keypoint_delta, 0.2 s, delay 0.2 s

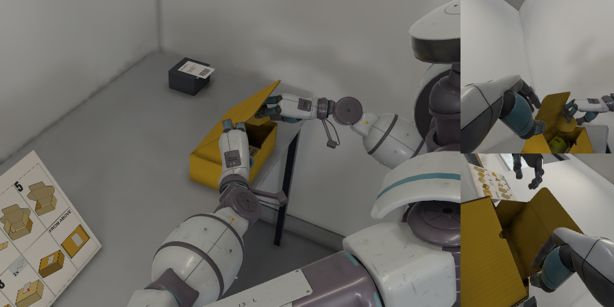R 130 869 1213, -72 52 46, -68 -66 -32, 16, tips 20 34 153, 29 64 154, 6 76 155. L 59 778 955, 12 51 85, 28 80 -53, 30, tips 21 -33 153, 30 -83 155, 5 -83 154. Base. Camera 1810, 3 65 76, 100 -4 0

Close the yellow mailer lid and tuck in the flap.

R500500500497498499503504502t501502500i500500500m500497499 L475504498547470510531464508t500500500m500499500 B500500500
